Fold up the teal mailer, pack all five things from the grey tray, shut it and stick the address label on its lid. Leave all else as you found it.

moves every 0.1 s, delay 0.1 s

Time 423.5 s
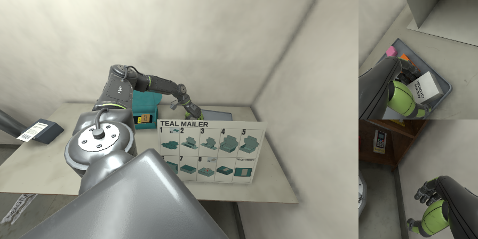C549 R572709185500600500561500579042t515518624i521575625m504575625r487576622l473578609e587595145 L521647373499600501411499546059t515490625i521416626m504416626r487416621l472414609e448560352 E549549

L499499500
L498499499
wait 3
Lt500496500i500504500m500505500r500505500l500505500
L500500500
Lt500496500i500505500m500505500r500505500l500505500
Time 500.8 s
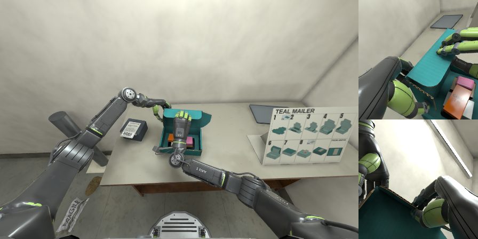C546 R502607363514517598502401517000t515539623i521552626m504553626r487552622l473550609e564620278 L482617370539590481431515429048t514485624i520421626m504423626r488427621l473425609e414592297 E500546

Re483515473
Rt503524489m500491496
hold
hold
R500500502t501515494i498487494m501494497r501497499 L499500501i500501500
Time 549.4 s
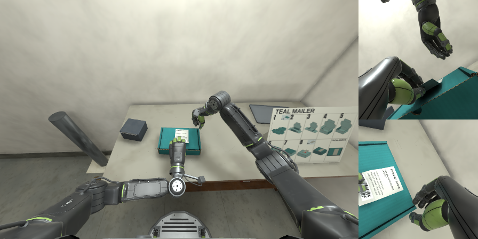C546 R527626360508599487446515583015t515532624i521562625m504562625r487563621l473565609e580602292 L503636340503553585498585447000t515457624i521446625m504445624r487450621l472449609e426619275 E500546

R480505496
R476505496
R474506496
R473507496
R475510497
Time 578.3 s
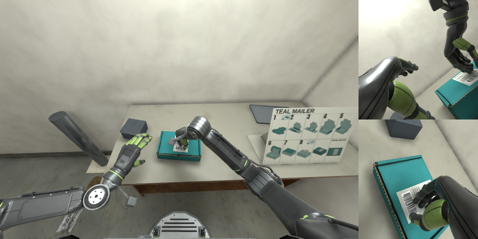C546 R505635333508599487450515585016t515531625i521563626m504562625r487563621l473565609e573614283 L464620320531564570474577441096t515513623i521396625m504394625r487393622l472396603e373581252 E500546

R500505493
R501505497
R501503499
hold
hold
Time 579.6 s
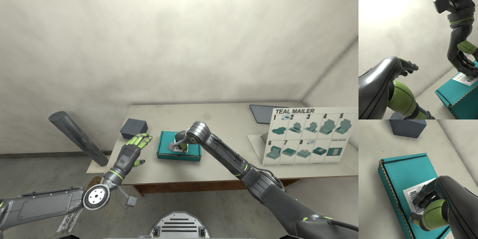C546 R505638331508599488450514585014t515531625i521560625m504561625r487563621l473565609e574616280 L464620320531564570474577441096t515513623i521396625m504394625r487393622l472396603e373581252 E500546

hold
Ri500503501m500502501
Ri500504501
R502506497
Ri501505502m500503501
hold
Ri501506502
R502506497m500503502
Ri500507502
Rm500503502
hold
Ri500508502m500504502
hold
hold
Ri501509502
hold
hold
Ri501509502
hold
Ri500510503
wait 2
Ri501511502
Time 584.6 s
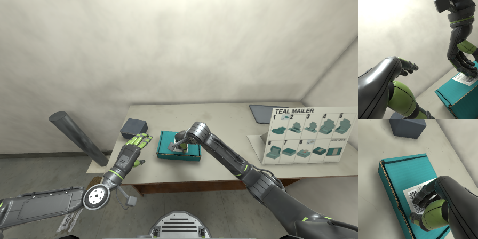C546 R504638331507599488450514585016t515531625i521562626m504563626r487563621l473565609e574616280 L464620321531564570474577441096t515513623i521396625m504394625r487393622l472396603e373581252 E500546

hold
hold
Ri501511502
hold
Rm500501500
Rm500501500
Rm501500500
hold
hold
hold
Rm499500500
hold
hold
Ri501510502
hold
hold
hold
Rm501500500
Ri500511502
hold
hold
Rm499500500
Ri501510503
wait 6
R502503498
R502499498
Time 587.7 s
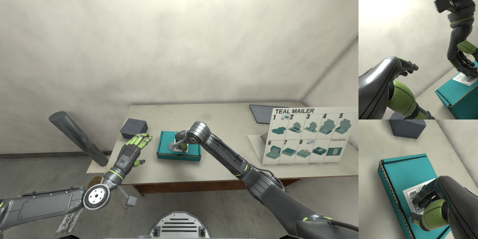C546 R504638331507599488450514585016t515531625i521562626m504562625r487563621l473565609e574616280 L464620321531564570474577441096t515513623i521396625m504394625r487393622l472396603e373581252 E500546

R501494498i500510501
R501489498
R501484498i500497499
R501483498i500492498
R501488498i500491498
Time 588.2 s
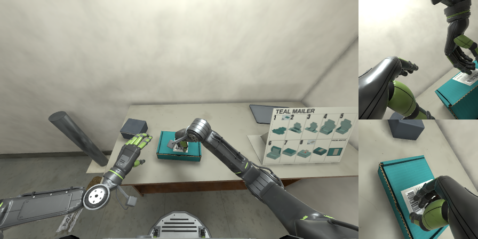C546 R505632330508599487450515585019t515531625i521569627m504562625r487563621l473565609e573615282 L464620320531564570474577441096t515513623i521396625m504394625r487393622l472396603e373581252 E500546

hold
hold
hold
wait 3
R508491499501500501500t500493500i500507500m500507500r500508500l500507500
R516482499502500502500t500481500i500519500m501516500r500517500l499516500
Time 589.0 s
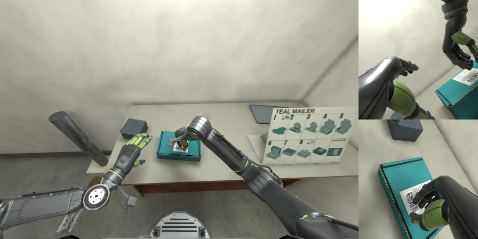C546 R505631330508599487450515585016t515531625i521562625m504562625r487563621l473565609e572614283 L464620320531564570474577441096t515513623i521396625m504394625r487393622l472396603e373581252 E500546

R523476499503500502500t500470500i500530500m500530500r501525501l498524500
R526475498503499502500t500465499i500531500m500536500r500534500l500527496
R531476498503499502500t500474498i500522500m500527500r500522500l501518495
R534478498503500502500r500513499l502510495
R536480498503500502500i500505499r500507499l500508496
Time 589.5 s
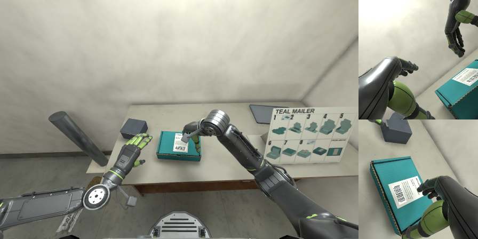C546 R517619330505600492449509585095t515492624i521601626m504602626r487600622l472596606e582611282 L464620320532564570474577441096t515513623i521396625m504394625r487393622l472396603e373581252 E500546

R536482499502500502500
R536481499502500501500 L501499499
R535481499503500501500
R528485499
R519491499501500501500
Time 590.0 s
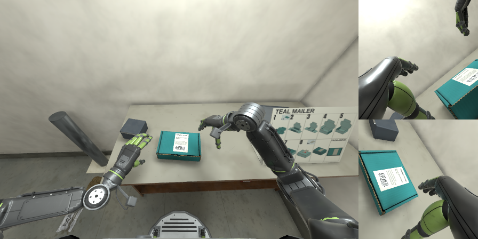C546 R535609330502600498449503586096t515488623i521605624m504606626r487607621l472604602e596607277 L464620320531564570474576441096t515513623i521396625m504394625r487393622l472396603e373581252 E500546

R509495499
hold
hold
hold
hold
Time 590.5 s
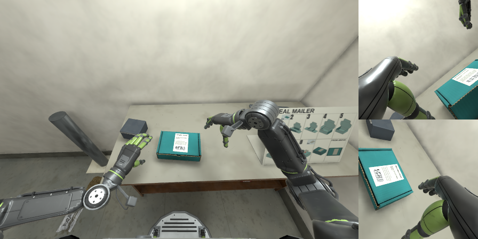C546 R540607330501600499449502586096t515488623i521606624m504606626r487607621l472604602e600605275 L464620320531564570474576441096t515513623i521396625m504394625r487393622l472396603e373581252 E500546

hold
hold
hold
hold
hold
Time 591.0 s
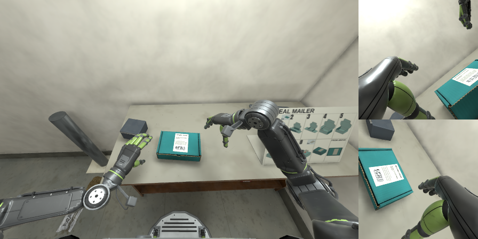C546 R540607330501600499449502586096t515488623i521606624m504606626r487607621l472604602e600605275 L464620320531564570474576441096t515513623i521396625m504394625r487393622l472396603e373581252 E500546

hold
hold
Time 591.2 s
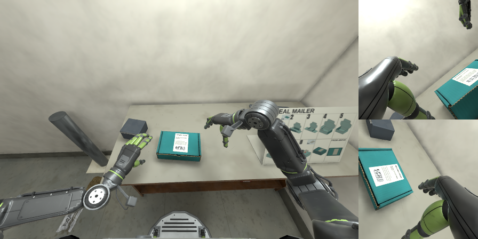C546 R540607330501600499449502586096t515488623i521606624m504606626r487607621l472604602e600605275 L464620320531564570474576441096t515513623i521396625m504394625r487393622l472396603e373581252 E500546

hold
hold
hold
hold
hold
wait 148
done
